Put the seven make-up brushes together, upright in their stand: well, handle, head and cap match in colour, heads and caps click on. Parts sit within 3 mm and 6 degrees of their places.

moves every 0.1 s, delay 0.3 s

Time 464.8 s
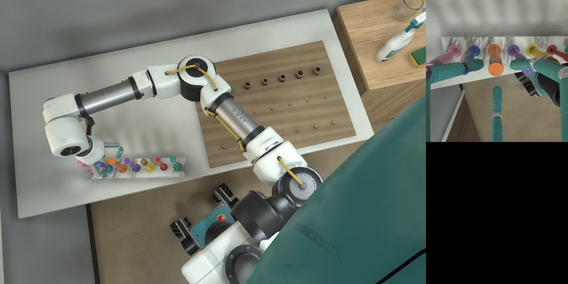C575 R412757302505600504588498452043t500472699i524515699m476514699e490692342

R535496541t500498500i502501500m498501500
R539500546499500500500
R540501548
R542501547
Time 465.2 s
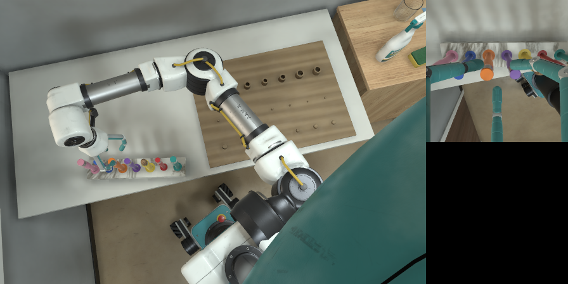C575 R419753310505600504588498452043t500472699i524515699m476514699e500690349

R544500545500500500500
R546500542
R548500540500500501500
R549499536
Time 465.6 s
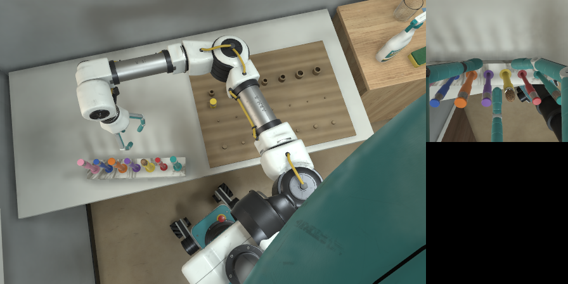C575 R433753327504600503588498452047t500470699i526516699m474515699e519691357

R551499532
R552498529
R553499529
R554499529500500500500
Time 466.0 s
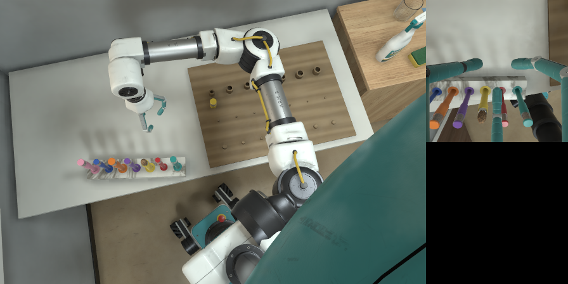C575 R450753340502600503588499452047t500470699i526516699m474515699e539692362

R555499528
R556498528
R555498528500500500500
R554503529e562497486
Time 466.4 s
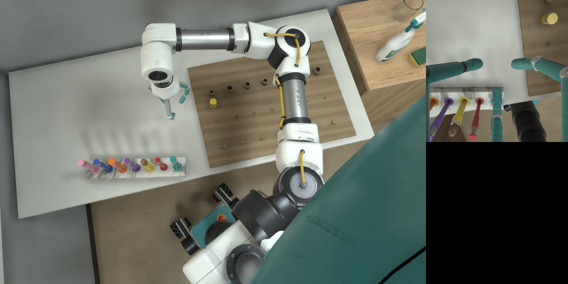C575 R469753350502600503588500452047t500470699i526516699m474515699e560692361

R551512529
R543528525500500500500
R532543519
R518554511
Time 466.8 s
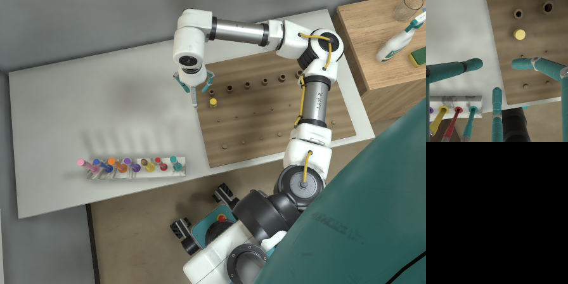C575 R488754360501600503588500452047t500470699i526516699m474515699e580692357

R508558505500500501500
R503554501
R501547499
R500535499
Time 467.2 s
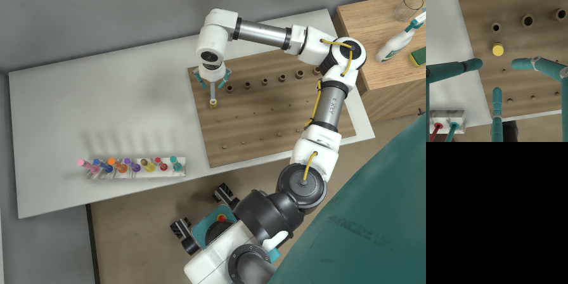C575 R498769367501600502588500452047t500470699i526516699m474515699e589696353

R500526499
R500514499
hold
hold
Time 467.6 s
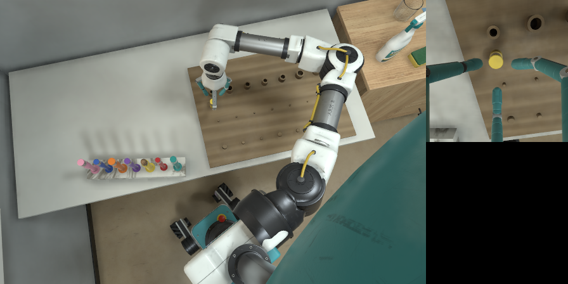C575 R499785367501600502588501452047t500470699i526516699m474515699e589701352

hold
hold
hold
hold
R499498498
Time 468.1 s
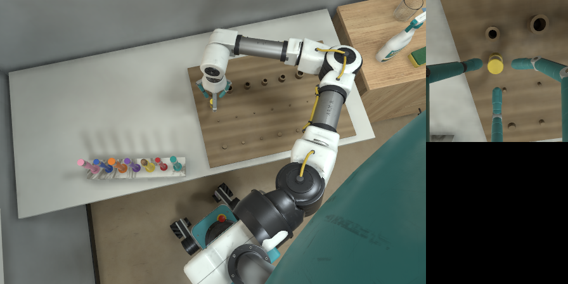C575 R499787367500600502588501452047t500470699i526516699m474515699e589701352

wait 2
R499501499
R499503500
R498507501500500499500
R497509500
R498511500
R499511499
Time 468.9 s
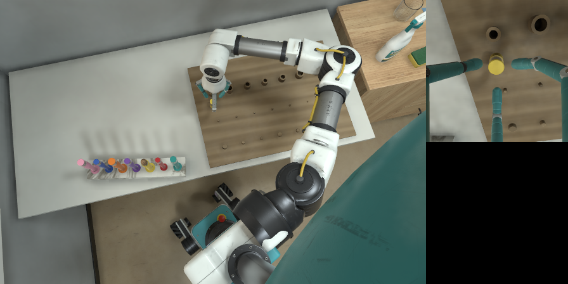C575 R499788367500600502588501452047t500470699i526516699m474515699e589702352

R500511499e500501501
R500511499
R500511499
R500510499
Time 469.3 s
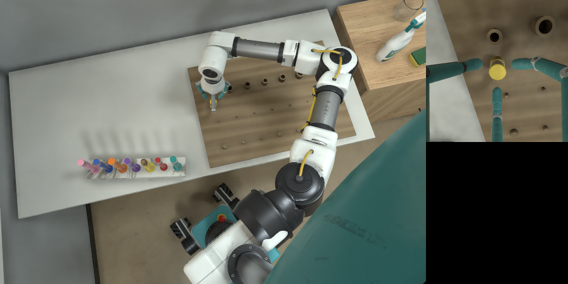C575 R498793368501600502588500452047t500470699i526516699m474515699e587703353

R500510499
R500510499
R500509499
R500507499
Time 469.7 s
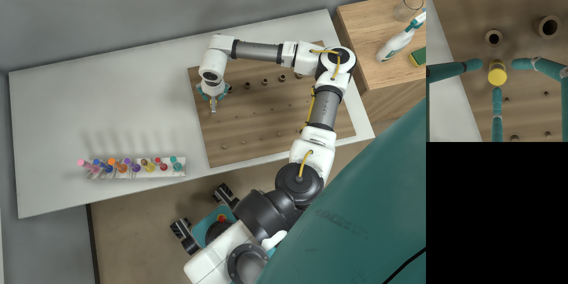C575 R498797368501600502588500452047t500470699i526516699m474515699e587704353

R500504498
hold
hold
hold
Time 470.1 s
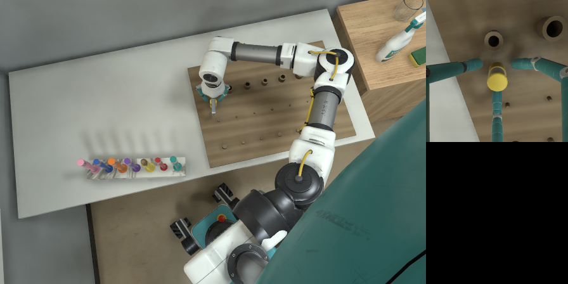C575 R498800368501600502588500452047t500470699i526516699m474515699e586705353

Rt500503500i499499500m502499500
Rt500505500i497497500m504498500
hold
Rt500505500i497498500m504498500
Rt500505500i497498500m504498500
Rt500505500i497498500m504498500
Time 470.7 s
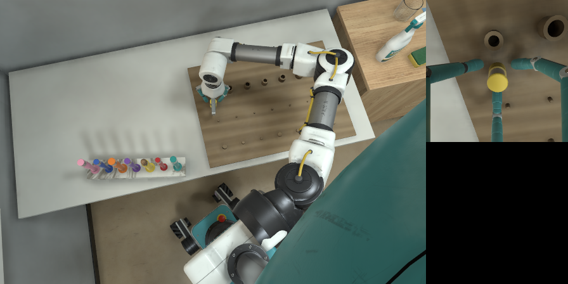C575 R498800368501600502588500452041t500474699i524514699m477514699e586705353

Rt500505500i497498500m504497500
Rt500505500i497498500m504497500
Rt500505500i497499500
Rt500505500i497499500m504498500
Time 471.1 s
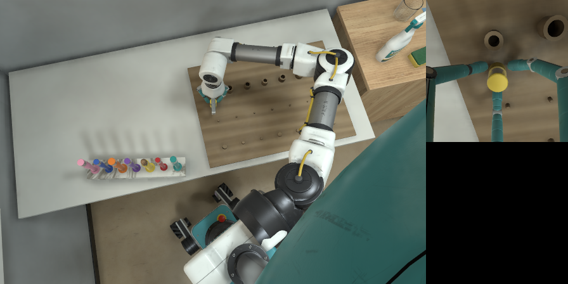C575 R498800368501600502588500452031t500480699i520511699m481511699e586705353

Rt500505500i497498500m504498500
Rt500501500i501500500m501500500
R500499499t500504498i495497498m505497498
Rt500508497i489494496m510493496
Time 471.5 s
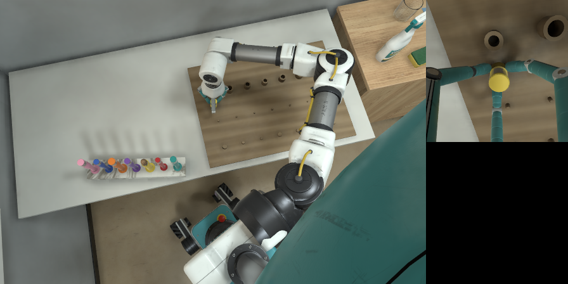C575 R498800368501600502588500452023t500485700i518510699m485509700e586705353

Rt500511496i485492495m513491495
Rt500510497m513492495
Rm513493495
R500497498t500509497i487492496m513494495
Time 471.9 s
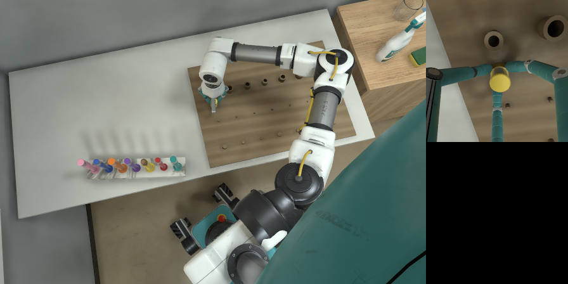C575 R498800368501600502588500452020t500487699i517510699m486508699e586705353

R500494498
R499491498
R499487499
R500484499
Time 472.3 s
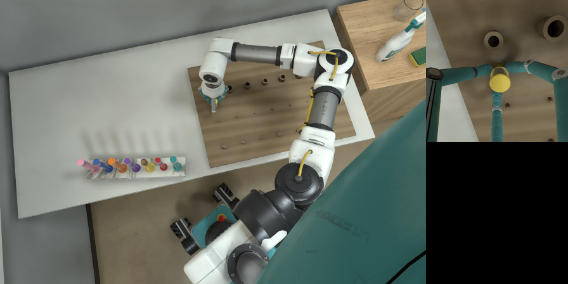C575 R498800368501600502588500452019t500487699i517510699m486508699e587705353

R500481498
R500479498
R499477498
R497471496
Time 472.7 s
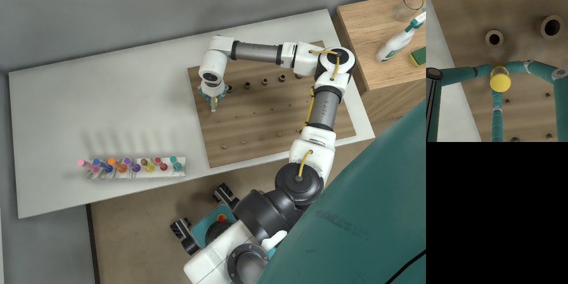C575 R498796368501600502588500452019t500487699i517510699m486508699e587704353

R494464492
R484459484
R473458475
R463464467
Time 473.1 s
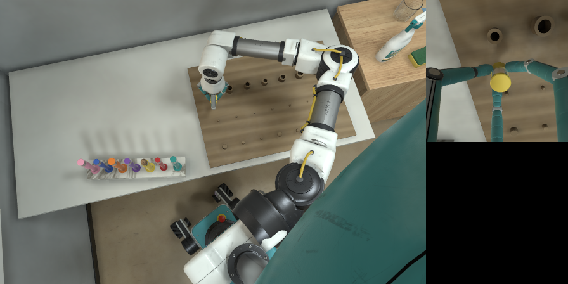C575 R498788367501600502588500452019t500487699i517510699m487508699e588701353

R458470462e460495513
R456475459
R455477458
R454476460
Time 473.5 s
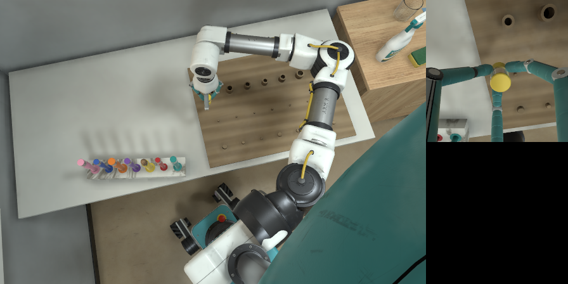C575 R488774359501600503588501452019t500487699i517510699m487508699e578699357

R454475461i486491495m513495496
R454474460
R453475459
R452476459
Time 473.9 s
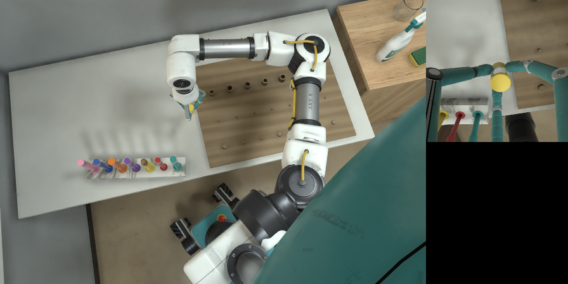C575 R473767346501600503588500452019t500487699i517510699m487508699e560698361

R453478458500500501500i486493495m512493495
R456479455
R461482451e448490489
R467487446i485493495m512494496
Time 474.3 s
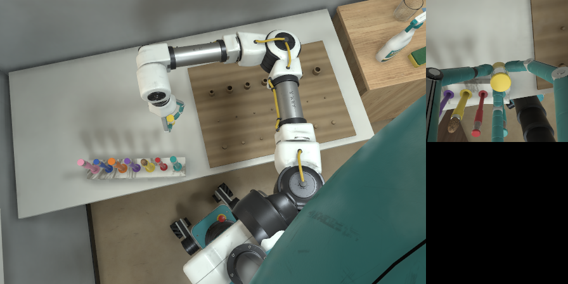C575 R456759333501600502588500452019t500487699i517509699m487509699e539695361

R474492443
R481499446
R487504453
R493510467
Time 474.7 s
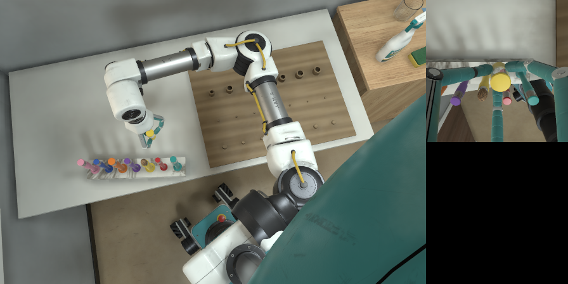C575 R442753317501600503588501452019t500487699i517510699m487508699e520693357

R497513480
R500511491
hold
R500501498
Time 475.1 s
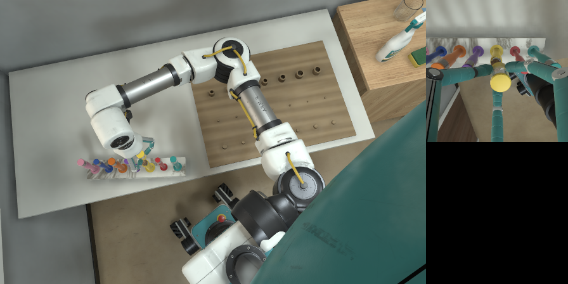C575 R437755303501600503588501452019t500487699i517510699m487508699e511694354

hold
hold
R498500499500500499500t501508498
R497502500500500498500
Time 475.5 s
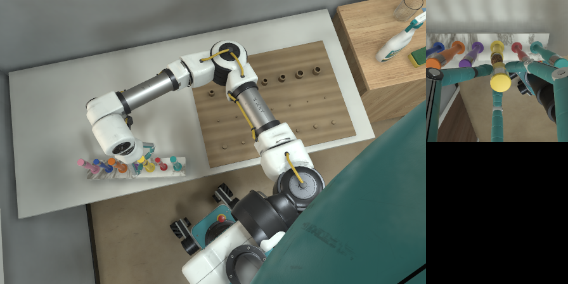C575 R437757301500600502588501452019t500487699i517510699m487508699e511695354

R496506501501500497500
R496508501501500497500
R497510501
R498509500
R499509499t501508497i484492494
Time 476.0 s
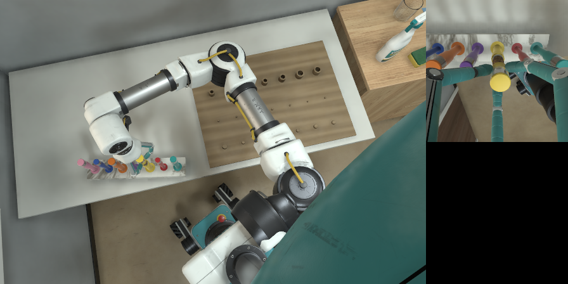C575 R437759302503600503588499452019t500487699i517510699m487508699e509696353

R500509498
R500510499
R500510499t501507498i486492495
R500508499
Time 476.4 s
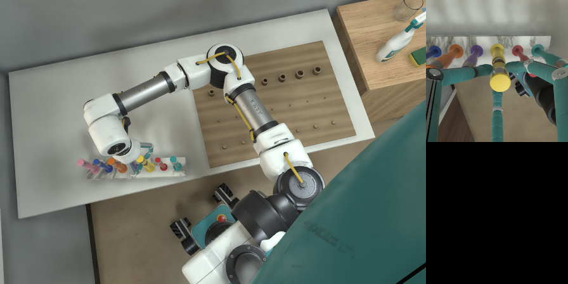C575 R436763302504600503588498452019t500487699i517510699m487508699e509697352

R499506499
hold
hold
R500500498t501508498i485493495m512495496
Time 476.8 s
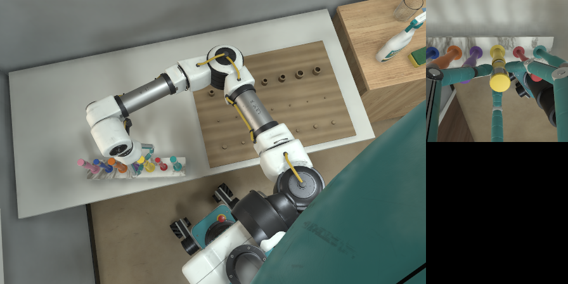C575 R436766303504600503588498452019t500487699i517510699m487508699e509699352

hold
hold
hold
hold
hold
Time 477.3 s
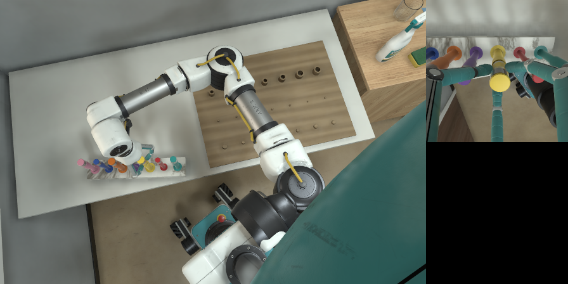C575 R436766302504600503588498452019t500487699i517510699m487508699e509699352

R500500499
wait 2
Rt501510497i481490493m515493495
R501500499t501510496m515493494
Rt501510496i481489492
R501501499t501510496m516493494
Rt501510497i482490493
R500502498t501510497
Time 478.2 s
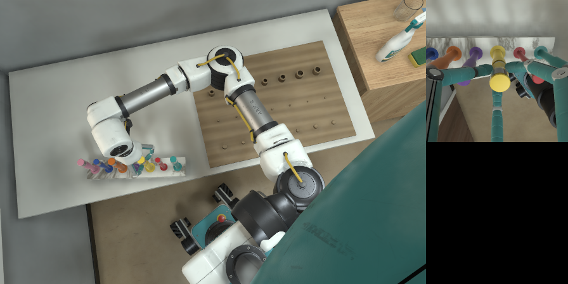C575 R436767303504600503588498452019t500487699i516510699m487508699e509700352

R500502498
R500503498
R500503499
R500503499
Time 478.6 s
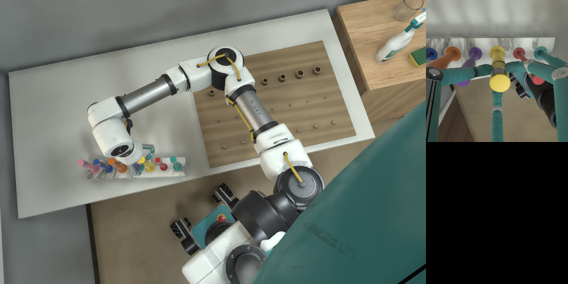C575 R436768303504600503588498452019t500487699i517510699m487508699e509700352

R500503499
R499503498
R499503498
R500503498
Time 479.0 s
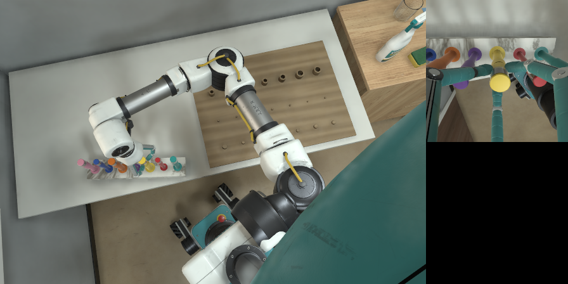C575 R437769303504600503588498452019t500487699i517510699m487508699e509701352

R500503498
R501504499
R500505499
R500506499
R500507499t501510497m514494495
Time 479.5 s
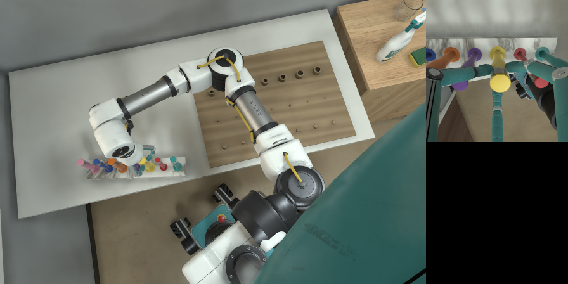C575 R436770302504600503588498452019t500487699i517510698m487508699e509701352

hold
hold
R500506499
hold
hold
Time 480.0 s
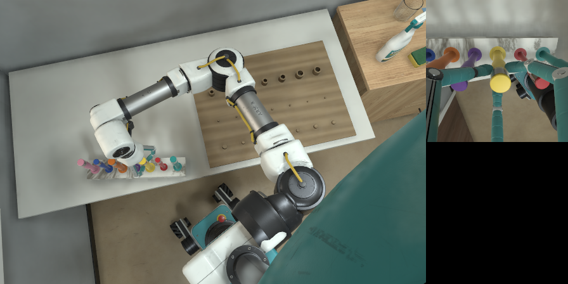C575 R436770302504600503588498452019t500487699i517510698m487508698e509702352

R500504499
R500502499
R500500500
R500498500
R501496500
R500494499
R500493499
R500492498
hold
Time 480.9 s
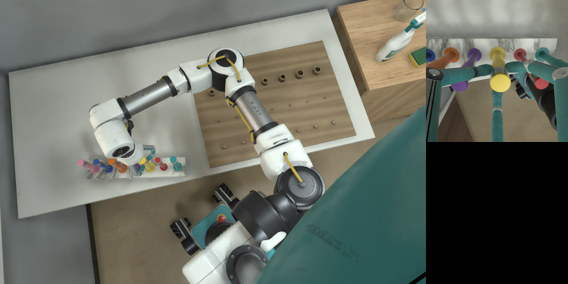C575 R437770303504600503588498452019t500487699i517510698m487508698e510701352

hold
hold
hold
R500500499
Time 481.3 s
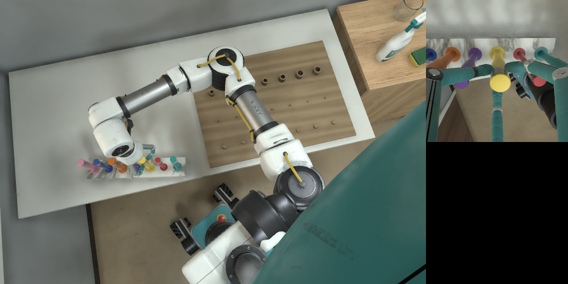C575 R437768303504600503588498452019t500487699i517510698m487508698e510700352

R500501499
R500503499
R500503498
R500503498
R500502498
R500502498
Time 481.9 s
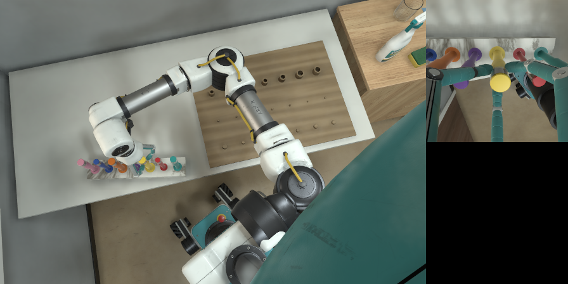C575 R437769303504600503588498452019t500487699i517510698m487508698e510701352

R500502498
hold
hold
hold
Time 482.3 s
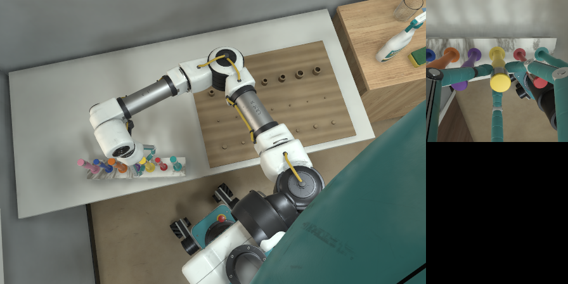C575 R437770303504600503588498452019t500487699i517510698m487508698e510701352

Rt501505498i491495497m507497498
Rt500501500i500500501m500500501
Rt500499500i501500500m499500500
Rt500498500i501501500m499501500
Rt500498500i501501499m498501499
Rt500497500i502501500m498502500
Rt500489500i508504500m492504500
Rt500488501i508504501m492504501
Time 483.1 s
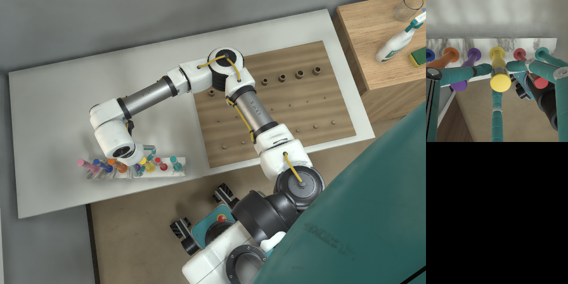C575 R437770303504600503588498452024t500485699i519511699m485509699e510701352

Ri505503501
Ri500500501
R500497498t500499500m498501500
R500495498
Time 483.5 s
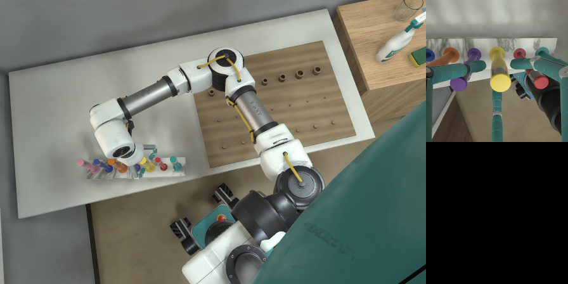C575 R437770303504600503588498452044t500472700i526515699m477514699e510701352

R500492498
R499489498
R500486499
R500484499
R501484499
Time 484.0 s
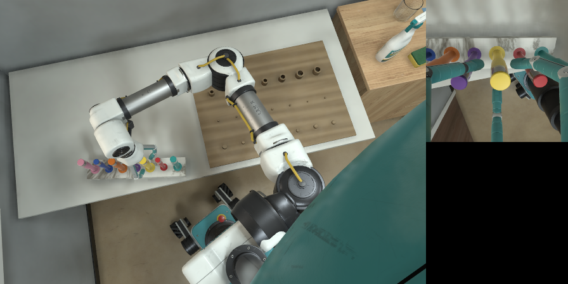C575 R437769302504600503588498452044t500472700i525514700m475514699e509700352

R501483499
R500483499
R500482499
R500485499
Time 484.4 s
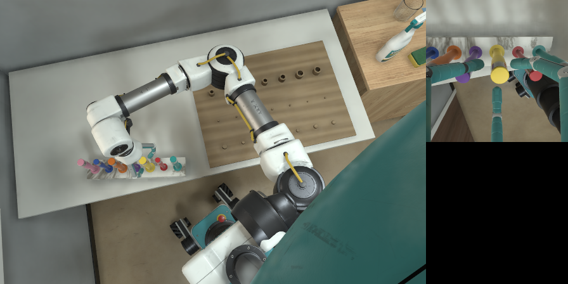C575 R437764303504600503588498452044t500472700i525514700m475514699e509698353

hold
hold
hold
hold
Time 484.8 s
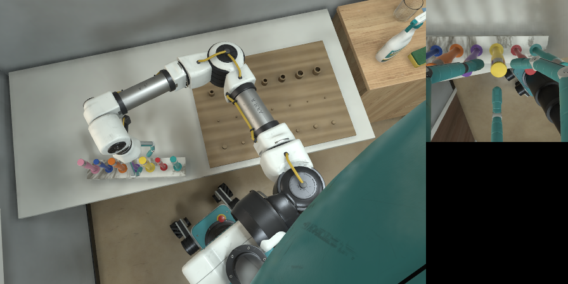C575 R437758303504600503588498452044t500472700i525514700m475514699e509695353

R500494498
R500489499
R499481500
R497477503500500501500t500497500i502501500m498501500e502481502
R490474510t500492500i507504500m493504500
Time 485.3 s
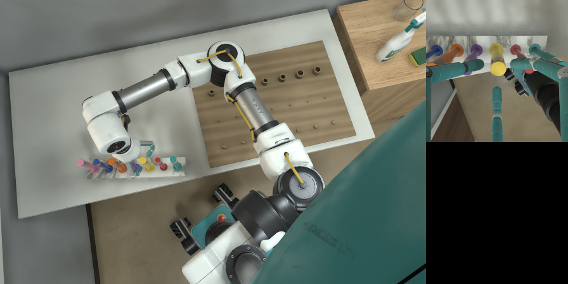C575 R437757303504600503588498452044t500472700i525514700m475514699e509694353

R483474516500500501500t500487500i511507500m489506500
R476479522500500501500t500484500i514508500m486508500
R473484524500500502500t500483500i515509500m485509500
R474490524t500483500i515509500m485509500
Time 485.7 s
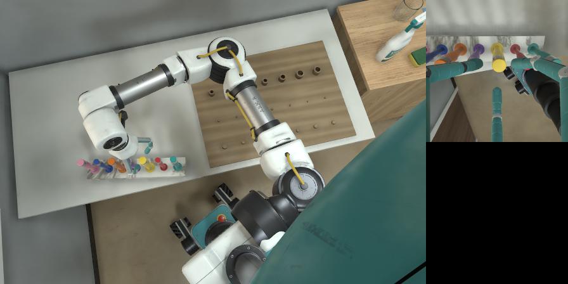C575 R435750305503600503588499452055t500466700i529517700m471517699e509688353

R478492521t500483500i515509500m485509500
R483493516500500501500t500483500i515509500m485509500
R487494511t500483500i516509500m485509500
R492496506t500483500i515509500m485509500
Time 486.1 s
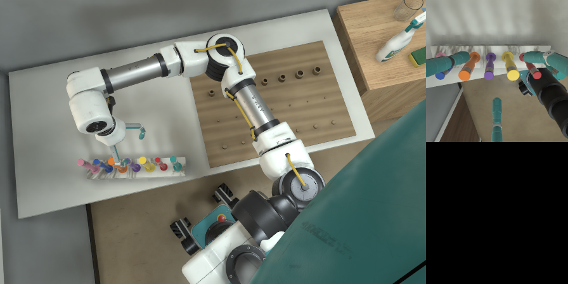C575 R427745314501600502588500452098t500444700i548528700m452528700e507685352

Rt500483500i515508500m485509500
Rt500483499i515508499m485509499
Rt500486499i513507499m486507499
hold
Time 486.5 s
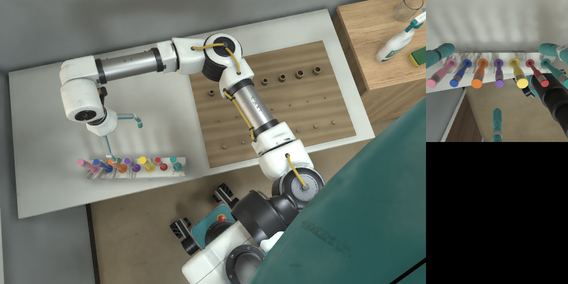C575 R422743318501600502588500452144t500421700i568539700m433539700e506684352

Rm496502500
Ri501501500
hold
hold
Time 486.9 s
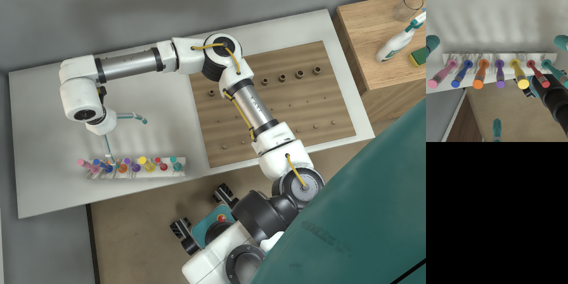C575 R422743318501600502588501452175t500404699i583548699m416548699e506684352

hold
hold
hold
hold
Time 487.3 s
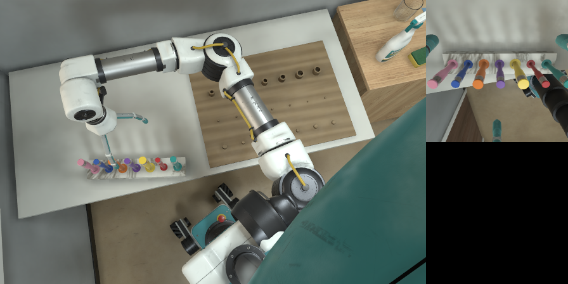C575 R422743318501600502588501452175t500404699i584548699m416548699e506684352

hold
hold
hold
hold
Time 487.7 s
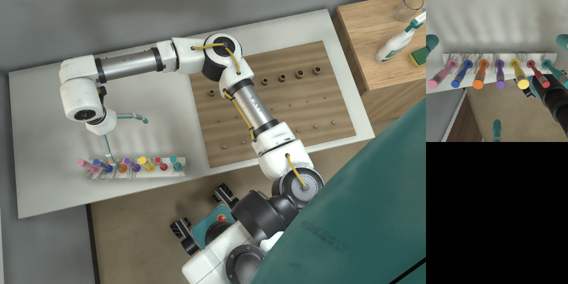C575 R422743318501600502588501452175t500404699i584548699m416548699e506684352

done
